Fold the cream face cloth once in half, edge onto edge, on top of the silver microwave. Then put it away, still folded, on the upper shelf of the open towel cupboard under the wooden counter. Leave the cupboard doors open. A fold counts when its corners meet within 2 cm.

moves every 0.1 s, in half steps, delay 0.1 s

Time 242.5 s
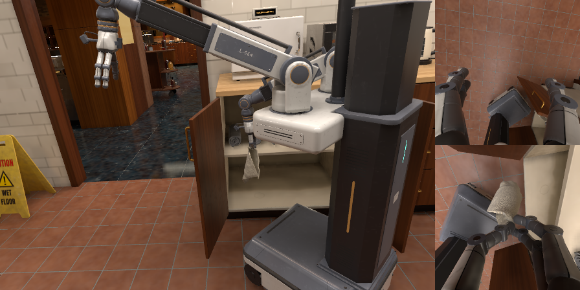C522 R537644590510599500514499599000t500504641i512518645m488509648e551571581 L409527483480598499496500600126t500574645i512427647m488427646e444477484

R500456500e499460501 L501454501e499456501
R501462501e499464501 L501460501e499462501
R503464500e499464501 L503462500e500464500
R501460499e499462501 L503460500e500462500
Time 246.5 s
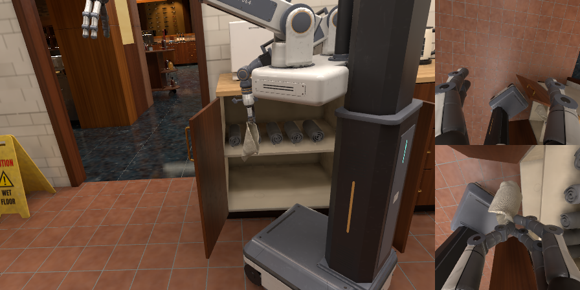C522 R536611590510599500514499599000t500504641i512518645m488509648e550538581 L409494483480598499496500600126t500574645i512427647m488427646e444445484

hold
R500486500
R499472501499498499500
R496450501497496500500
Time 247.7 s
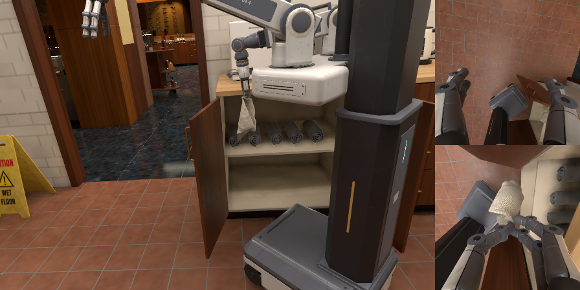C522 R531573591510600498502502600000t500504641i512518645m488508648e548506582 L409494483480598499496500600126t500574645i512427647m488427646e444445484

R486392503499490501500
R486394503500488503500
R487394504500488503500
R490392507500490506500
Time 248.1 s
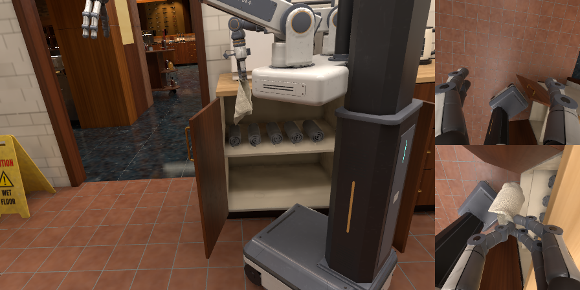C522 R527551592508600499494502600000t500504641i512517645m488508648e546489583 L409494483480598499496500600126t500574645i512427647m488427646e444445484

R494392511500488506500
R500394514501488507500m500471484
R504394518503488509500
R509396521504486510500t500523483i500482492
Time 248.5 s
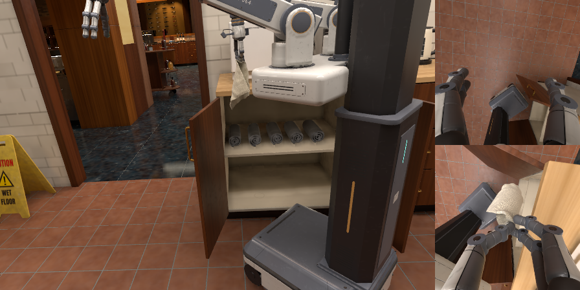C522 R526529594503600500486501599000t500504641i512517645m488508648e547472584 L409494483480598499496500600126t500574645i512427647m488427646e444445484

R515400527505484511500
R523408536507484510500t500516488
R532418547510484510500t500515489i500487495m500484491
R533440546508488509500
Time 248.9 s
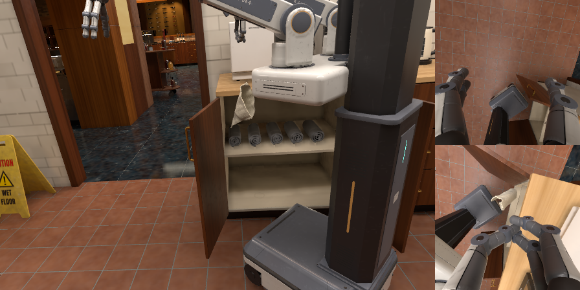C522 R529509600495600504475495597000t500512638i512512642m488495642e554457588 L409494483480598499496500600126t500574645i512427647m488427646e444445484

R522470526504494504500t500511490m500485491
R507492507i500486494
hold
R503498500500500500500t500508493i500489496m500488493
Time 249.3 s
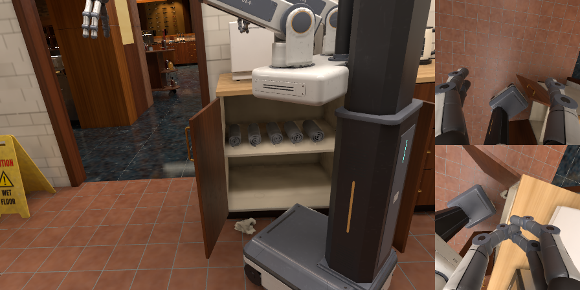C522 R533503605491599506471491595000t500511638i512511643m488495642e557454590 L409494483480598499496500600126t500574645i512427647m488427646e444445484

Rt500503497i500494498m500493496
Rt500499500i500499500m500498499
Rt500494503i500504502m500502501
Rt500489505i500509503m500506503
R501500499t500485507i500510503m500507503
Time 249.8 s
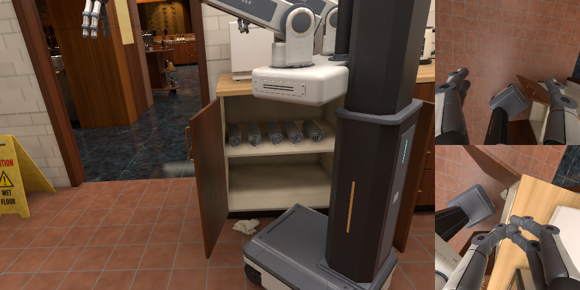C522 R533503605491599506471492595000t500509638i512512644m488496644e557454590 L409494483480598499496500600126t500574645i512427647m488427646e444445484

R497508494499496499500t500478507i500515503m500517505
R493518490497490497500t500464508i500519502m500528505
R486534483497482494500t500455505i500520501m500543504
R481548474496476493500t500461505m500545506
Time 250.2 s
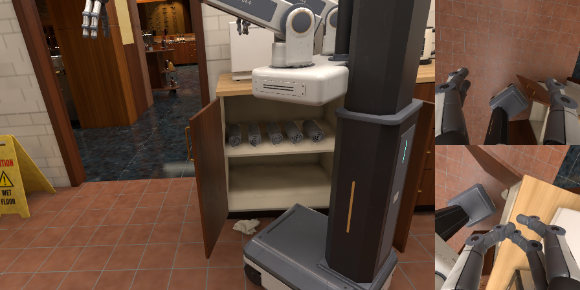C522 R532506604493600505467493594002t500495641i512529647m488499643e555457589 L409494483480598499496500600126t500574645i512427647m488427646e444445484

R477564470496470490500t500474500m500531501
R478576471496466490500m500513499
R484586477496464493500t500494500
R490594484494462494500
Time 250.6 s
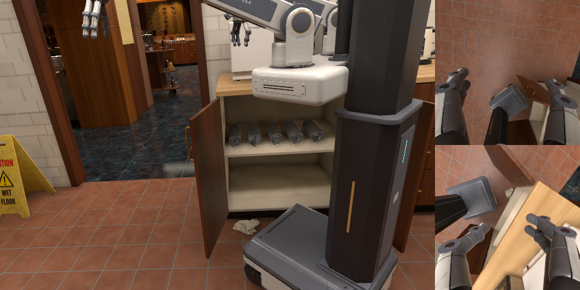C522 R527521598499600501446499584064t500459645i512540647m488540648e548470586 L409494483480598499496500600126t500574645i512427647m488427646e444445484

R496600493496462496500
R500602497497462497500t500500501
R501604499499462499500
R501604499499462499500m500499499
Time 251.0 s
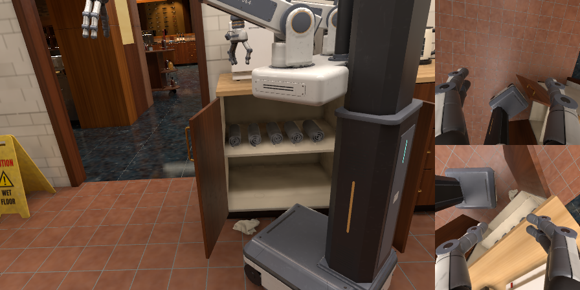C522 R526543596503600498425503566066t500458645i512540647m488541648e546487586 L409494483480598499496500600126t500574645i512427647m488427646e444445484

R503602500499462499500
R503600500499462499500t500501500
R506600500497462500500
R508600503497462500500
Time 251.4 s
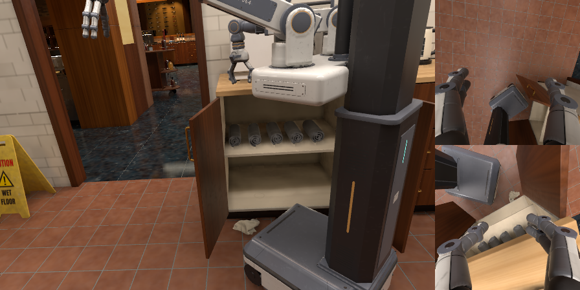C522 R526565596505600498410505543064t500458645i512540647m488540647e546504586 L409494483480598499496500600126t500574645i512427647m488427646e444445484

R508598506499464501500
R508594506499464501500
R508584503499468501500
R507570502499472501500
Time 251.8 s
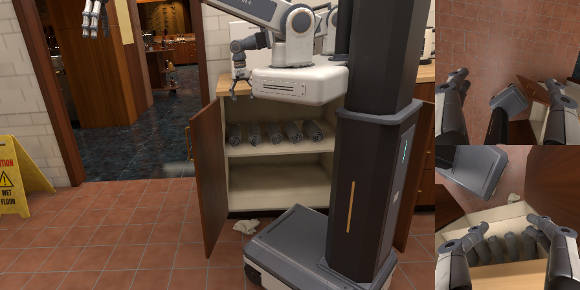C522 R528586597505600498402506517064t500459645i512540647m488540647e546520587 L409494483480598499496500600126t500574645i512427647m488427646e444445484

R504548502500480503500
R504530502501488501500
R504514502500494500500
hold
